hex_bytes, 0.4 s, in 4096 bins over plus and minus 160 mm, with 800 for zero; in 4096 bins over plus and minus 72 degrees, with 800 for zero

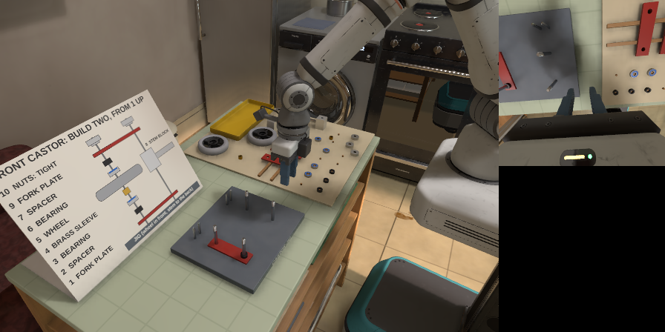R 93 548 708, 0 100 0, 51 0 86, 29. Camera 1453, 0 59 81, 100 1 0

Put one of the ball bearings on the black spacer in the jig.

813C5B9087FE7FC7FFAD0
